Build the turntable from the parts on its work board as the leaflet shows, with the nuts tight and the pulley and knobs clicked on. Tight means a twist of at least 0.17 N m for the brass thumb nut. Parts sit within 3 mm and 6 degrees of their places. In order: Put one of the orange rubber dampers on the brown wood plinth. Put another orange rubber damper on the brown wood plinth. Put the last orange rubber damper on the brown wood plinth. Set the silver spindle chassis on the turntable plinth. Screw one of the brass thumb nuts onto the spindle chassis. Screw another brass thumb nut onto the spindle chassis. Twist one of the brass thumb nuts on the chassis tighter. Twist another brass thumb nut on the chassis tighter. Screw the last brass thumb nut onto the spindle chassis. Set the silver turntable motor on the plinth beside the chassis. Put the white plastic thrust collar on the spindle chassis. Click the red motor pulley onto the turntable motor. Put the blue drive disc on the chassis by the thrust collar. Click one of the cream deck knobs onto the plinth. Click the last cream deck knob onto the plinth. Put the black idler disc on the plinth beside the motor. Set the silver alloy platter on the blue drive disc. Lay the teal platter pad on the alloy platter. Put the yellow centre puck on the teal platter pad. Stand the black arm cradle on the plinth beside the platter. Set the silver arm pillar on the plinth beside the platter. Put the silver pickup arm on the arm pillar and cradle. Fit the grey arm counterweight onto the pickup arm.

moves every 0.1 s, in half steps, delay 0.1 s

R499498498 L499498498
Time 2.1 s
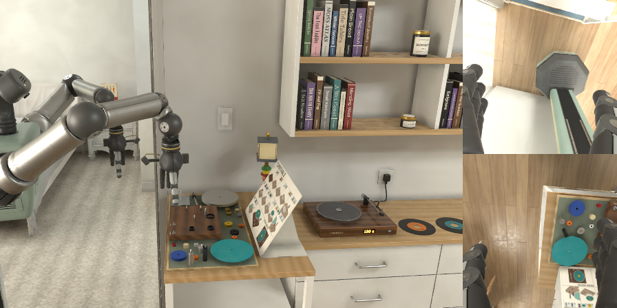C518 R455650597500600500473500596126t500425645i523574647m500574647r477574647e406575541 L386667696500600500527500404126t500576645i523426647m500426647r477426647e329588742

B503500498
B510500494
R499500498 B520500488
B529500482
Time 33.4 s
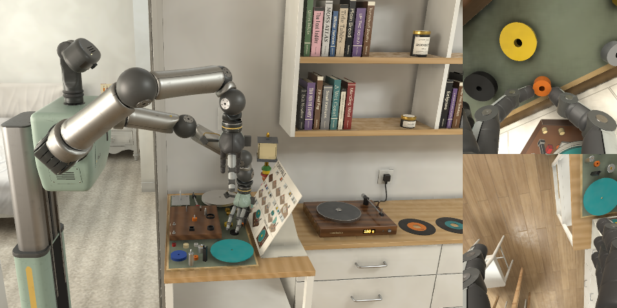C518 R504625570500600500496500600126t500425645i523574647m500574647r477574647e443550528 L519731702498600496549505587015t500520644i523409638m500486647r477407637e454622705

Lt500502500m500498500
Lt500506500i500499500m500495500
Lt500508501i500494496m500493500r500494495
Lt500508501i500492494m500494500r500495496
Lt500507501i500492494
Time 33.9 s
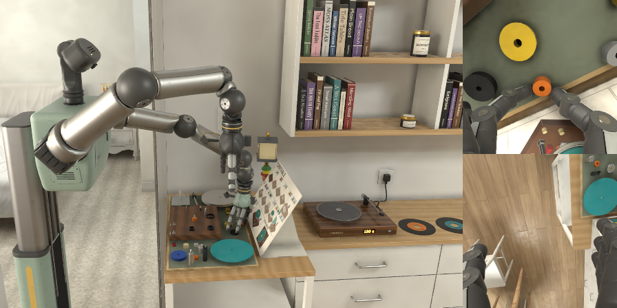C518 R504625570500600500496500600126t500425645i523574647m500574647r477574647e443550528 L519731702498600496549505587023t500523644i523407637m500482647r477408638e454622705

L496498501t500506501i500493495r500496497
L494496505r500496497
Li500498498r500496497
L494498502t500501500r500496496
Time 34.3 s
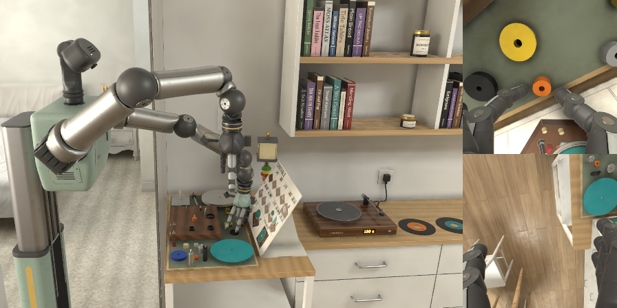C518 R504625570500600500496500600126t500425645i523574647m500574647r477574647e443550528 L519731703498600496549505587032t500528645i523398630m500478647r477404635e454621706

Lt500497500r500496496
L494500499t500496500m500504500r500495495
Lt500493500m500505500
L496502498t500490500m500505500
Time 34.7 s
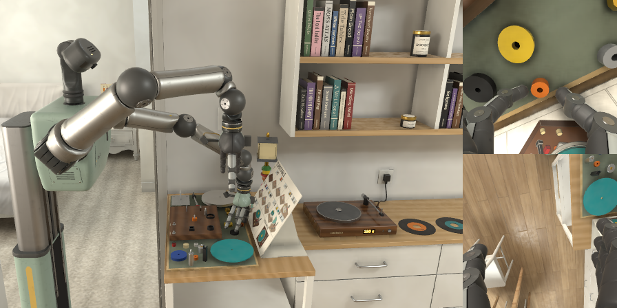C518 R504625570500600500496500600126t500425645i523574647m500574647r477574647e443550528 L518731703498600496549505587032t500528645i523398629m500479647r477403634e454621706

Lt500494500m500501500
Lt500495498i500502502m500507498r500497497
Lt500494498i500505504m500510497r500501500
Lt500494498i500506505r500503502
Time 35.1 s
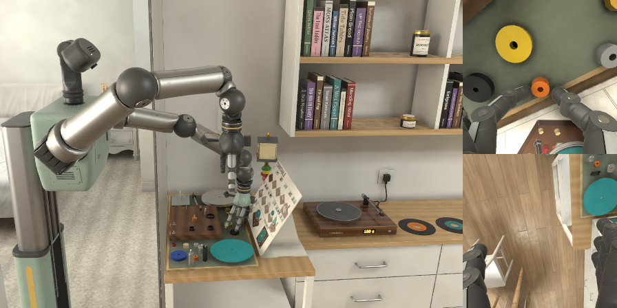C518 R504625570500600500496500600126t500425645i523574647m500574647r477574647e443550528 L519731703498600496549504587022t500523646i523398629m500483646r477402633e454621706

Li500506505r500503502
Lt500495499i500506505r500501501
Li500507505
Li500507504r500498499
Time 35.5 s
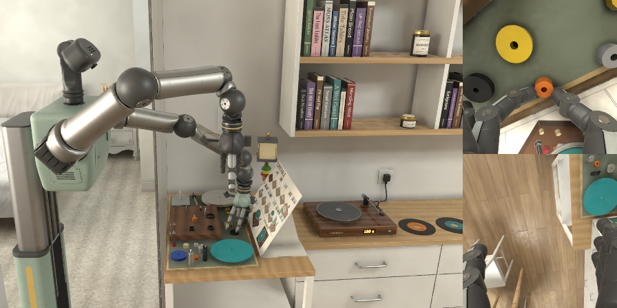C518 R504625570500600500496500600126t500425645i523574647m500574647r477574647e443550528 L519731703498600496549504587015t500522645i523405635m500489645r477410639e454621706

Lt500495499i500507504
Li500507504
hold
Li500505503m500504499r500501500
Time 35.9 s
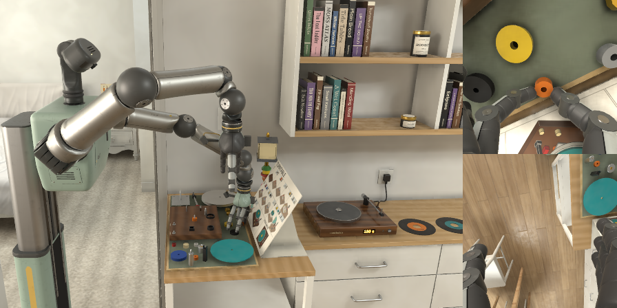C518 R504625570500600500496500600126t500425645i523574647m500574647r477574647e443550528 L519731703498600496549504587015t500521645i523413640m500489645r477408638e454621706

L493486498
L493464498r500502501
L490436503r500505503
L475414510t500498499i500497498m500503499r500504502
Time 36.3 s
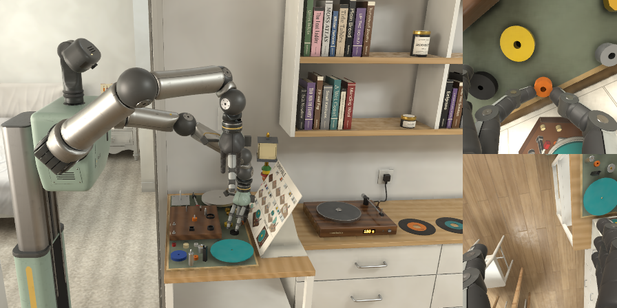C518 R504625570500600500496500600126t500425645i523574647m500574647r477574647e443550528 L519728703498600496549505587014t500520645i523418643m500488646r477410639e454619708

L451412516i500495497r500502501e466434576
L421428520498504501500i500494496r500498499e450442588
L399452524498506501500i500495497r500497498
L388476526498508501500t500497500m500504499
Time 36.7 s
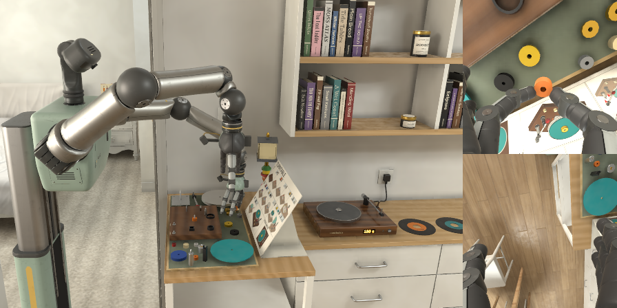C518 R504625570500600500496500600126t500425645i523574647m500574647r477574647e443550527 L509711706498600496550504586015t500521644i523414641m500488646r477413640e445605726

L388494526498508501500t500496499i500499500m500505498
L387502529501508502500i500502501m500506498r500501501
L390506529501508502500i500503502m500505498r500503502
L390504529498508501500t500498500i500501501m500503499r500501501e422496552
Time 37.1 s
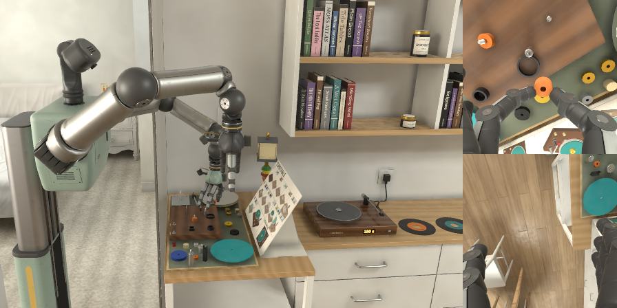C518 R504625570500600500497500600126t500425645i523574647m500574647r477574647e443550528 L485709712498600496555504583014t500520645i523411639m500488646r477411639e427603744

L396502527498506501500i500498499r500499499
L407498521500506500500
L426504516t500497499i500498499r500498498
L456510509
